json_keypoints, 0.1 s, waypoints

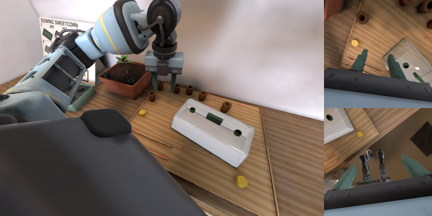R 339 -136 271, 0 0 -100, 0 -100 0, 110. L 438 297 143, 0 0 -100, 61 -79 0, 50. Base. Head 46 48. Camera 194 57 408, 47 48 -74, 72 -70 0
{"right": {"points": [338.9, -136.3, 391.0, 339.1, -71.4, 271.0, 339.0, -201.4, 271.1]}, "left": {"points": [437.8, 296.7, 262.8, 458.9, 268.9, 142.8, 416.1, 324.2, 142.9]}, "base": [0.0, 0.0, 0.000], "head": [0.799, 0.830]}

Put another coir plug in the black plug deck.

{"right": {"points": [339.0, -136.5, 391.0, 339.1, -71.6, 270.9, 339.0, -201.6, 271.0]}, "left": {"points": [501.9, 234.2, 252.8, 517.1, 202.3, 132.9, 486.9, 265.3, 132.7]}, "base": [0.4, -0.3, 0.000], "head": [0.798, 0.825]}
